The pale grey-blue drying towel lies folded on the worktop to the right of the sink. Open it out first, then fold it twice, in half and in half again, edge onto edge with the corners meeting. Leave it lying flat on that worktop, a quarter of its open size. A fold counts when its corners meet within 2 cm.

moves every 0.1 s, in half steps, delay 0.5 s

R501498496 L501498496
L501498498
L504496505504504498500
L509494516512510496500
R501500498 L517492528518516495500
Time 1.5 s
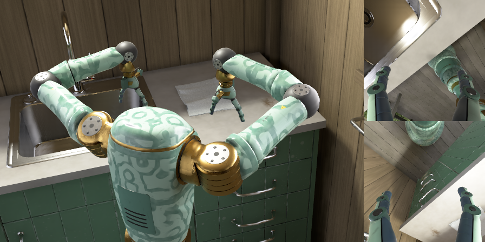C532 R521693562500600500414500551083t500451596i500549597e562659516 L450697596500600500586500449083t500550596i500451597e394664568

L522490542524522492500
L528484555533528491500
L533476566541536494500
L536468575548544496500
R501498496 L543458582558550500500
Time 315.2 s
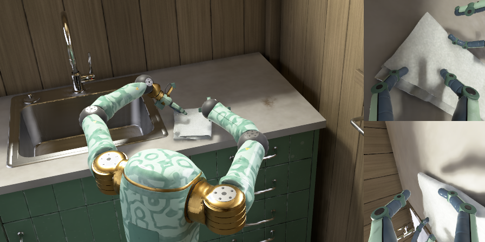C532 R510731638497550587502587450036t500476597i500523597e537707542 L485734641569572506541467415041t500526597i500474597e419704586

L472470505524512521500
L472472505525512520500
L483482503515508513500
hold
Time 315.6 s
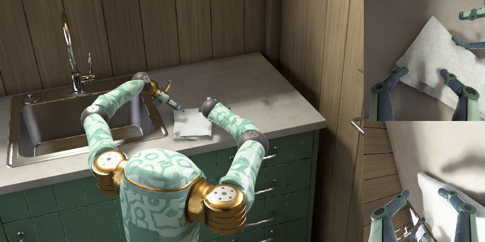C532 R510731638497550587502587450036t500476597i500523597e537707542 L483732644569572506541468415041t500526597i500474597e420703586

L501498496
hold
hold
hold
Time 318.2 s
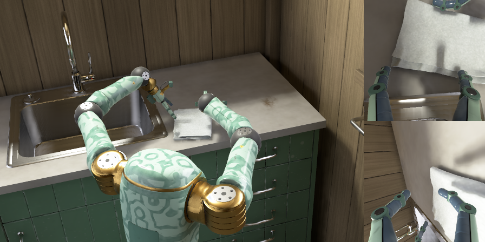C532 R507726642497547588502588453036t500476597i500523597e532706544 L478730638555583505514497401083t500550596i500451597e416699584

L500508493
L501508496
L501508496
L499508497
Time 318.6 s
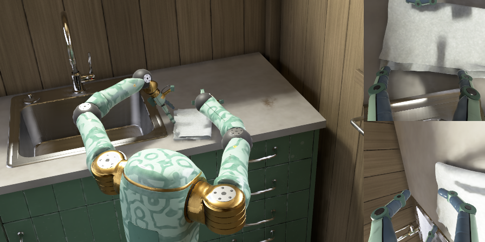C532 R505726645497545589502589455036t500476597i500523597e526706545 L478732634553585502503500400083t500550596i500451597e415700584

L499508497
hold
hold
hold
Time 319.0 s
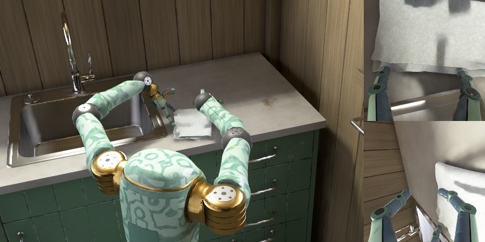C532 R505726644497545589502589455036t500476597i500523597e526706545 L478734633553585500501500400083t500550596i500451597e414701584

hold
R502504494 L502502497
R502510494 L503506495
R502512494 L502506497
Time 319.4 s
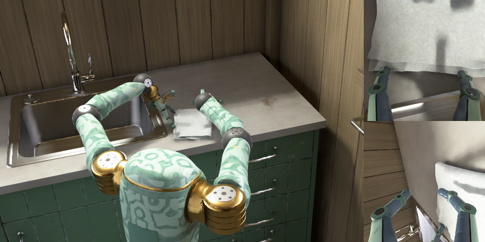C532 R505726644497545589502589455036t500476597i500523597e526706545 L478735633553585500501500400083t500550596i500451597e414702584

R502512494 L502504497
R502512494
R502510494 L501500496
R499506494
R494502494 Lt500499500
R492500494
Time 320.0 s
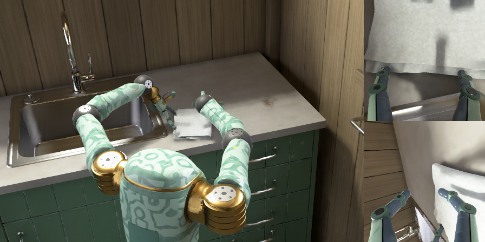C532 R505728645497545589501589455036t500476597i500523597e526708545 L479737633553585500501500400083t500550596i500451597e414702584

R492500494 Li500501500
R492500494
R494498494 Lt500499501
R497498493
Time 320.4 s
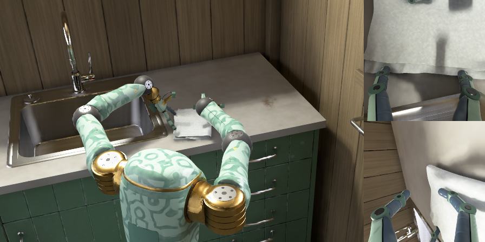C532 R505730645497545589502589455036t500476597i500523597e526709545 L479737633553585501501500400083t500550596i500450597e414702584

R499498494
hold
Li500502501
hold
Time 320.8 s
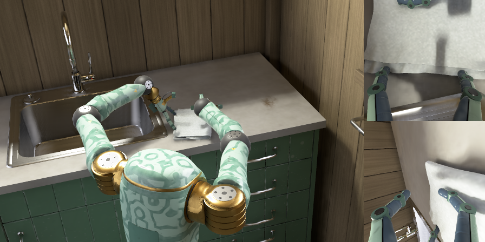C532 R503731645497545589502589455036t500476597i500523597e525709546 L479737633553585500501500400083t500550596i500450596e414702584

R499500494
R496500495
R494500494
R493500493
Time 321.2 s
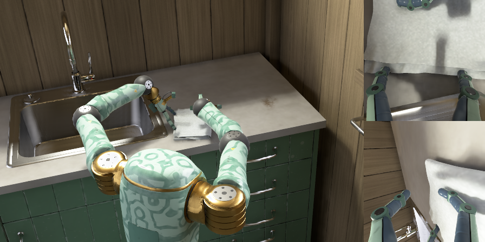C532 R503731645497545589502589455036t500476597i500523597e524709546 L479737633553585500501500400083t500550597i500450596e414702584

R493500493
R492498494 Lt500499500
R492498494i500502500
R493498496
R496498495
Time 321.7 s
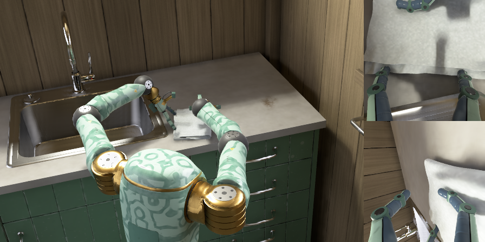C532 R502731645497545589501589455035t500476597i500522597e524709546 L479737633553585500501500400083t500550597i500450597e414702584

hold
Ri500503501
Li500502501
hold
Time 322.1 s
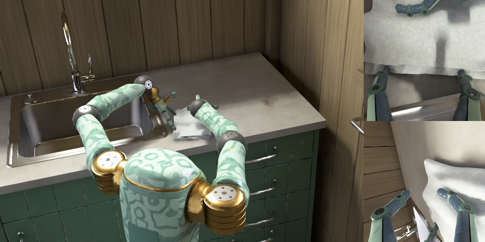C532 R500731645497545589502589455035t500476597i500522597e523709546 L479737633553585500501500400083t500550596i500450597e414702584

hold
R504498493i500502500
R509500494
R512500493
R512498493i500502499
R509498494i500503499
R509496494 Li500503501
R506490494
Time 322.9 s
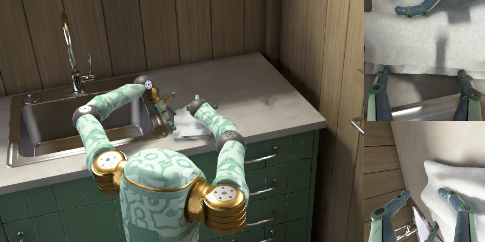C532 R500731645497545589502589455036t500476597i500523597e522709546 L479737633553585501501500400083t500550596i500450597e414702584

R503480495i500503500 Lt500498501
R501476496i500501501
R500476493i500499501
R500484493i500498500 Li500502501
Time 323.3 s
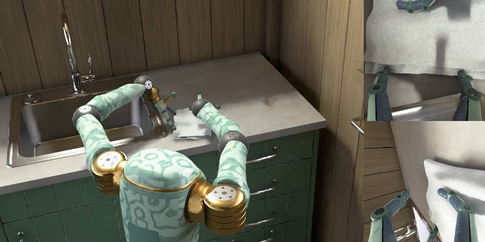C532 R502731645497545589501589455035t500476597i500522597e524709546 L479737633553585501501500400083t500550596i500450597e414702584

hold
hold
R496486473
R490476450e555474487
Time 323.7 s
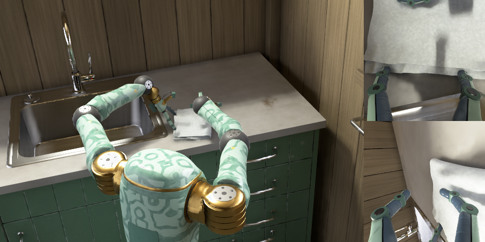C532 R503728645497545589501589455038t500476597i500525596e524708546 L479737633553585501501500400083t500550596i500451597e414702584

R488478436498498499500
R486486432496496499500
R482492427493494500500
R479498421488492499500 Li500501500
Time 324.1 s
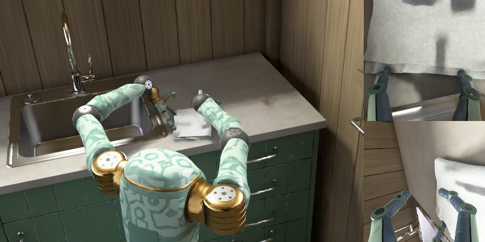C532 R503727645497545589502589455036t500476597i500523597e525707546 L479737633553585500501500400083t500549596i500451597e414702584

R477500419488492499500 Lt500499500
R477502419488492499500
R479504421488492499500
R480502426489492498500
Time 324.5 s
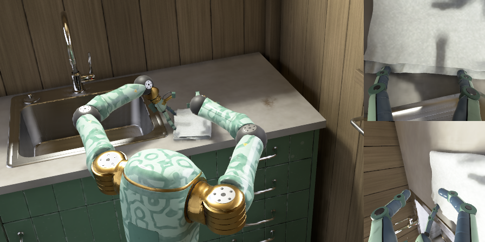C532 R500723633496547588503589454036t500476597i500523597e537702542 L479737633553585501501500400083t500549597i500451597e414702584

R486500452
R496500481497498501500 Lt500499501
hold
Li500501501
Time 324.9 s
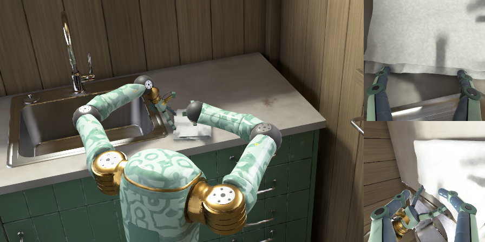C532 R495723616491554584506584447036t500476597i500523597e546699537 L479737633553585500501500400083t500549596i500451597e414702584

hold
hold
R500498500
hold
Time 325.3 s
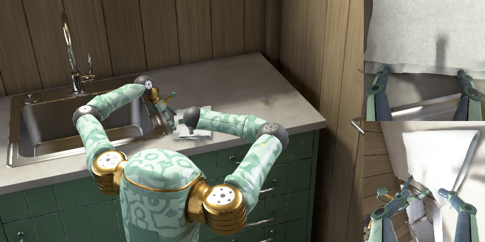C532 R492724606489558581508582443036t500476597i500523597e549697535 L479737633553585500501500400083t500549596i500451597e414702584

hold
hold
R487506505 Li500501500
R472516513 Lt500500499
R465520515
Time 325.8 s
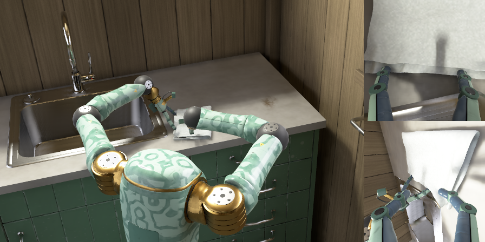C532 R492724607488558581508581443036t500476597i500523597e549697535 L479737633553585500501500400083t500549597i500451597e414702584

R468520512
R474514506
R481508499 Lt500499501
R485506497
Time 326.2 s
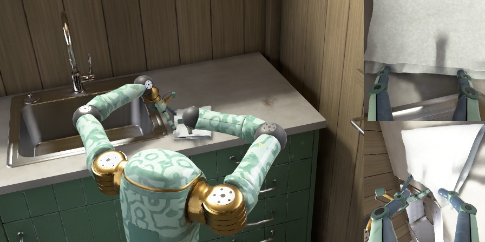C532 R490725608488558581508582443036t500476597i500523597e548698536 L479737633553585500501500400083t500549597i500451597e414702584

R485506497 Lt500498501
R488506497 Lt500498501
R488504497 Lt500497501
R488504497
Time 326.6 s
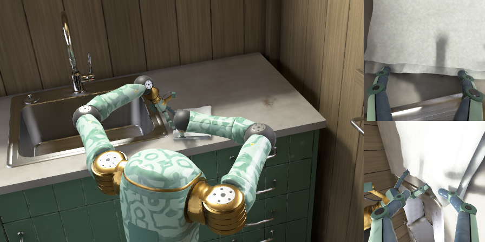C532 R484729611488558581508581443036t500476597i500523597e542700540 L479737633553585501501500400083t500550596i500451597e414702584

R491504496
R495506497 Lt500497501i500500501
R497506498
Li500501500
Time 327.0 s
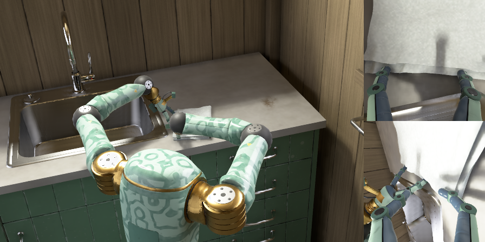C532 R481730611488558581508581443036t500476597i500523597e539701541 L479737633553585501501500400083t500549596i500451597e414702584

R499498497 Lt500497502
R501488496
R501478496i500502501
R502472497
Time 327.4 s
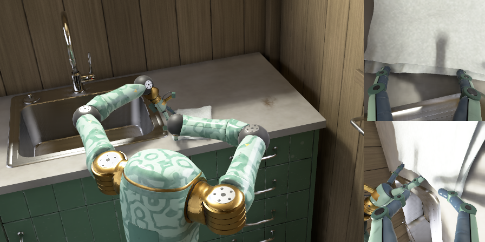C532 R479732611488558581508582443036t500476597i500523596e537702542 L479737633553585500501500400083t500548597i500450597e414702584

R505472496i500501500 L501500498502500501500
R521478487i500499500 Lt500498500
R538484480 Lt500498500
R550486476 Lt500499500
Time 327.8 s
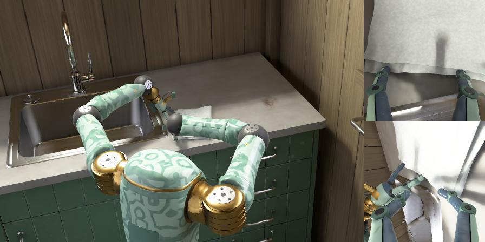C532 R479731610488558581508581443036t500476597i500523596e537702542 L479737633553585500501500400083t500548597i500451597e414702584

R551486474
R551488474
R547490477 Lt500499500
R530492484
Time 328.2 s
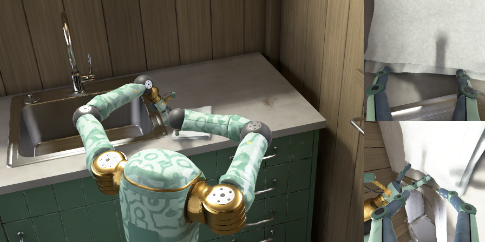C532 R482726609488558581508581443036t500476597i500524597e539699541 L479737633553585500501500400083t500548597i500451597e415702584

hold
R501498496
Lt500499501i500500501
L501498496t500498501
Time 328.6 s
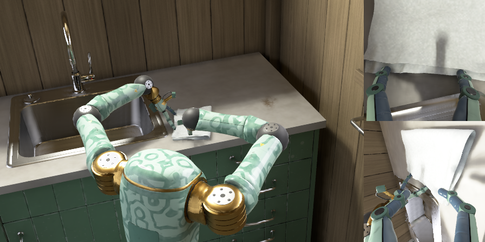C532 R493724604488558581508582443036t500476597i500523597e549698535 L479737633553585500501500400083t500549597i500451597e415702584

L501490496
L501480496
L502466497
L502458497t500502500
L499470497t500502499i500500499
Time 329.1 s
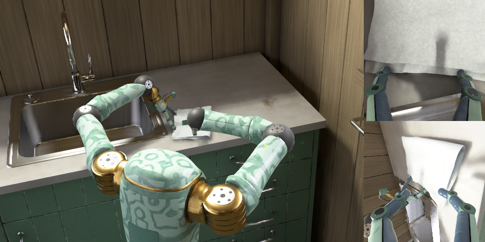C532 R495723603488558581508581443036t500476597i500523597e552697533 L479737633553585501501500400083t500549596i500451597e415702584

Lt500502499
L501496496
hold
L500496500
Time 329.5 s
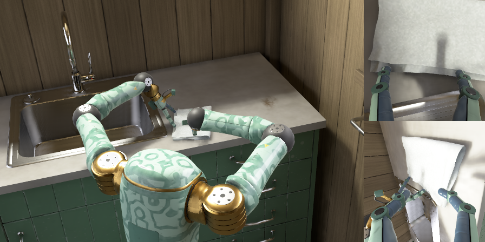C532 R495723603488558581508581443036t500476597i500523597e552697533 L479733633553585501501500400083t500547597i500451597e415701584

L498496521501492498500
L497496539499482497500
L495496547501478496500
L494496549501480496500
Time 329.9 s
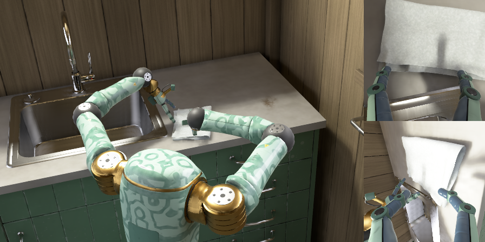C532 R495723603488558581508581443036t500476597i500523597e552697533 L479730633553585501501500400083t500549596i500451597e415700584

L492494550501480496500
L495494547502480497500
L498496528501488498500
hold
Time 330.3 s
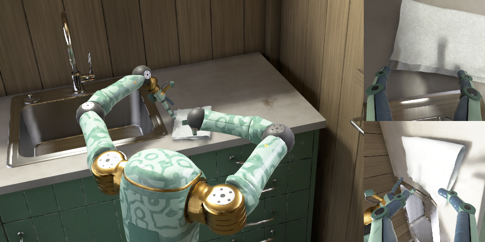C532 R495723603488558581508581443036t500476597i500523597e552697533 L478729639554584505510500400083t500549596i500451597e417700585

hold
hold
L514498476492496494500
L528496456482492490500
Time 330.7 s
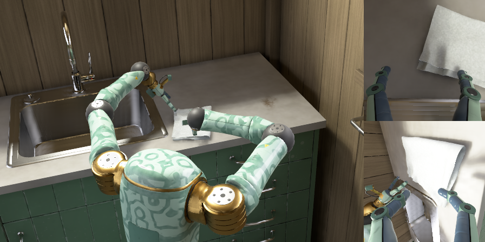C532 R495723603488558581508581443036t500476597i500523597e552697533 L477729650555583513524500403083t500549596i500451597e424700587

Re501502503 L532494449479490488500e483496496
L534494450479490488500
L530500453481492489500
L527504460484494492500
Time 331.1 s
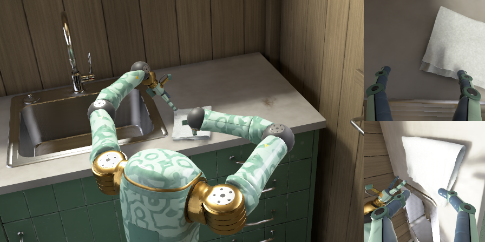C532 R495723603488558581508581443036t500476597i500523597e552697533 L477729650555582513524499403083t500549596i500451597e426700588

L517510475491496496500
L507518490497498498500
L501520498
L502514501
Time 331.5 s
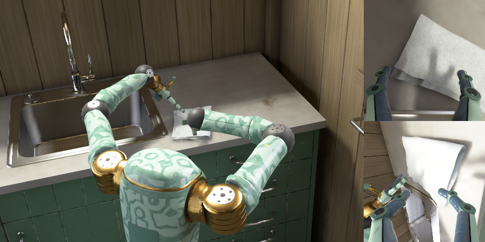C532 R495723603488558581508582443036t500476597i500523597e552697533 L484728640561579505530482406083t500549596i500451597e421699586

L503510499
L501508498
L500504500
hold
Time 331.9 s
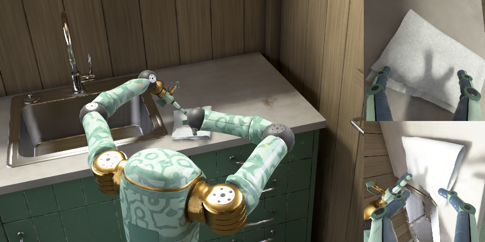C532 R495723603488558581508581443036t500476597i500523597e552697533 L487731636564577501532475409083t500549596i500451597e420701586

L499490497
L498480496i500499500
L491480496
L482488495
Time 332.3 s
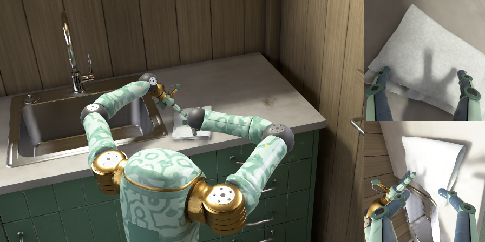C532 R495723603488558581508582443036t500476597i500523597e552697533 L487734637564577502532475409083t500549596i500451597e420702586

L482498495
L487506498
L493510500
L499510502
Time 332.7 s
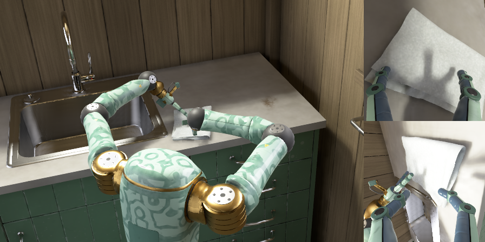C532 R495723603488558581508581443036t500476597i500523597e552697533 L486731637564577502532475409083t500549596i500450596e420701586

L501510503
L502510501
hold
L499498497
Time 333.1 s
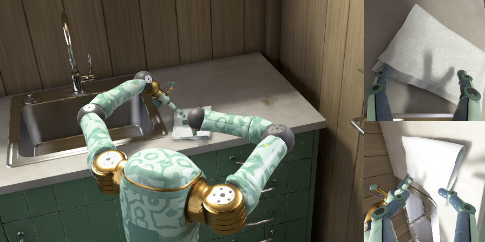C532 R495723603488558581508581443036t500476597i500523597e552697533 L483732637564577501532475409083t500550596i500450597e418702585

L499490497
L499478497
L499472494502502501500
L497474491507504504500
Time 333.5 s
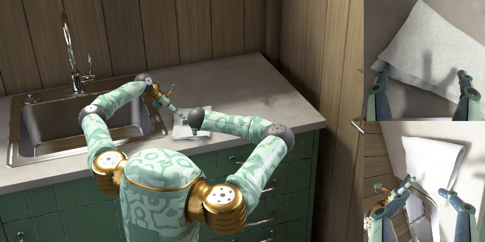C532 R495723603488558581508582443036t500476597i500523597e552697533 L483734638564577502532475408083t500550596i500450597e418703586

L492482487516506508500
L488488482523508513500
L485490480527510514500
L486492481525510512500
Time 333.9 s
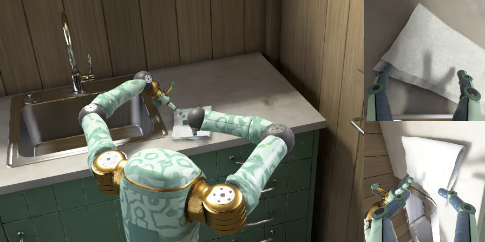C532 R495723603488558581508581443036t500476597i500523597e552697533 L483731638564577501531476408083t500550596i500451597e419702586

L492494487516508508500
hold
hold
R488500504 L503498502497486501500t500496500i500506500
